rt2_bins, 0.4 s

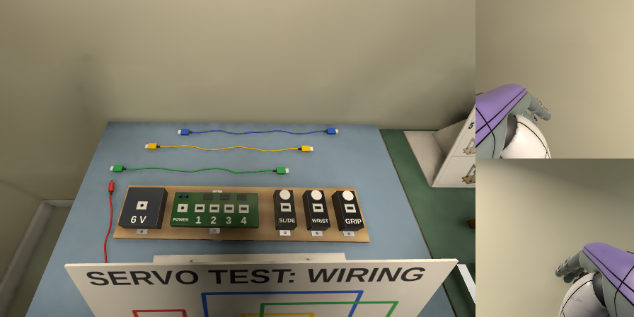R 504 -416 1408, 71 52 -48, 63 -15 76, 96, tips 15 -12 123, 21 106 124, 4 106 125, -13 107 122. L 437 214 1270, 41 -73 -54, -76 -61 24, 72, tips 15 12 123, 15 -105 124, 6 -43 77, -10 -40 69. Base. Head 0 59. Camera 137 0 1339, 52 0 -86, 0 -100 0

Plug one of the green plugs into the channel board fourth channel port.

0 128 128 128 128 128 128 0 128 128 128 128 128 128 128 128 128 128 128 128 122 134 117 137 141 119 113 128 119 129 128 143 129 128 128 128 128 128 128 128 128 128 128 128
